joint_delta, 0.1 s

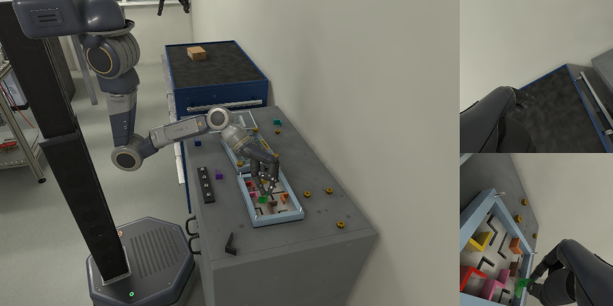R joints 41 0 -14 109 -34 -64 -10, 370 -496 71, -23 -60 -77, 88 -46 9, 0, tips 15 39 124, 16 55 126, 6 45 64, -10 42 57, -22 41 52. L joints 79 94 -46 114 90 -98 34, 398 311 383, 0 0 -100, -100 0 0, 96, tips 15 12 123, 21 -106 124, 4 -106 125, -13 -107 122, -28 -104 102. Torso joints 690. Base. Camera 17 -979 643, 36 72 -60, 90 -44 0

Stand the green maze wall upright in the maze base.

R533515535523639477430500t501507498i501493498m500500500r500500501l501499500 B500500500
